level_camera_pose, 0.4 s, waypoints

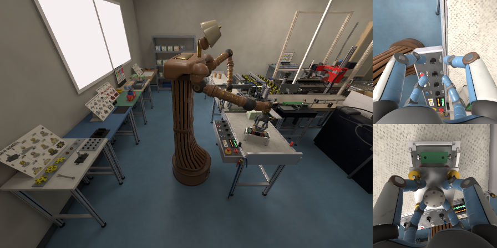R 839 941 1268, -1 100 0, -91 -1 -42, 62, tips 0 -43 178, 38 0 177, 0 38 177, -40 0 177. L 551 906 1700, 0 100 0, 78 0 63, 66, tips 0 42 179, 43 0 179, 0 -43 179, -43 0 179. Base. Camera 1101, 0 58 82, 100 0 0
R710735567499600500409499458062t500500500i500500500m500500500r500500500 L638726675500600500578500563066t500500500i500500500m500500500r500500500 B500500500

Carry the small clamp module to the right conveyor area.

R710734567500600500409500458065t500501501i506499503m499506502r496500502 L638726675500600500578500563065r499500500
